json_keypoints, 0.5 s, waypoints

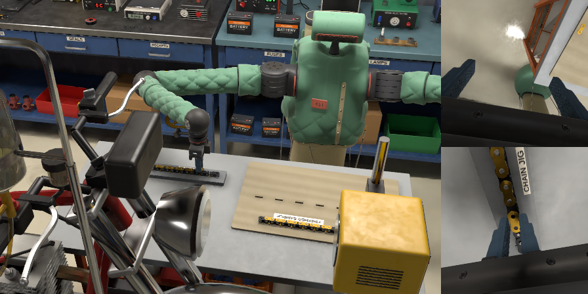R 588 -489 53, 0 0 -100, -100 6 0, 15. L 647 425 279, 0 0 -100, 0 -100 0, 110. Base. Camera 2142 -201 1342, -79 -11 -60, -12 99 -1
{"right": {"points": [588.0, -489.0, 173.1, 605.4, -489.9, 53.1, 570.0, -487.8, 53.1]}, "left": {"points": [646.9, 425.4, 399.2, 646.7, 360.3, 279.2, 646.7, 490.3, 279.2]}, "base": [0.0, 0.0, 0.000]}

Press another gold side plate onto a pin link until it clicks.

{"right": {"points": [587.9, -489.9, 167.7, 597.9, -490.4, 47.7, 577.5, -489.2, 47.7]}, "left": {"points": [646.6, 425.8, 399.2, 646.4, 361.0, 279.1, 646.5, 491.0, 279.3]}, "base": [0.0, 0.6, 0.000]}
